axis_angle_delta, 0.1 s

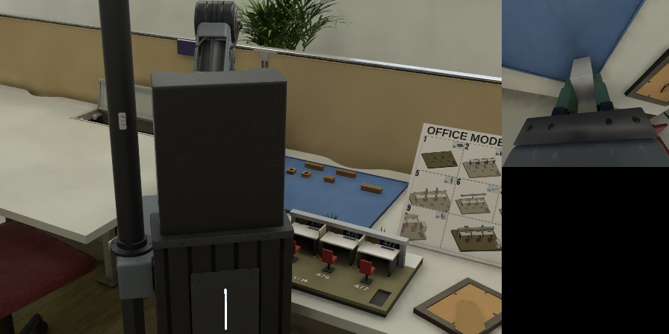R 460 -100 61, -13 1 -99, -99 9 13, 28. Base. Camera -1267 136 812, 91 -16 -39, -17 -99 0

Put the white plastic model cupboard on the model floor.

position: 0.0 0.1 0.6; gripper: 2.2
base: 0.0 0.0 0.0
